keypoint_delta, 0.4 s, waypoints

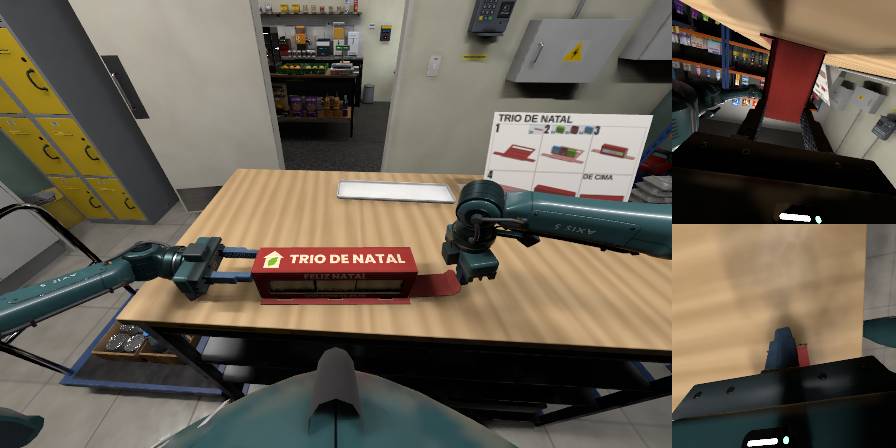R 277 415 291, 23 97 0, 1 0 -100, 0. L -176 367 290, 100 6 1, -1 0 100, 48. Base. Head 0 41. Camera 448, 0 66 75, 100 0 0

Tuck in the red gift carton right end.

R484493500512496504512496495 L500500500 B500500500
